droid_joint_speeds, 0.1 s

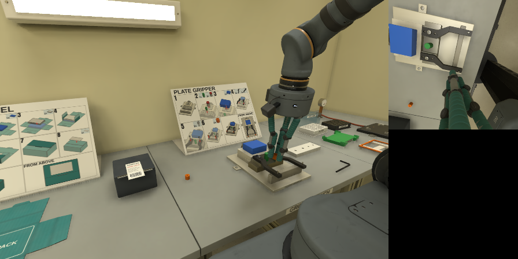R joints 90 -89 0 123 -17 59 18, 346 -164 960, 13 -1 -99, -55 -83 -6, 13. Torso joints 683. Base. Camera -20 238 1222, 88 -34 -34, -38 -93 -4

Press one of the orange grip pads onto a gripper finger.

[-0.04, 0.06, 0.19, 0.07, 0.05, -0.06, -0.23, 0.94, 0.000, 0.000, 0.000, 0.00]
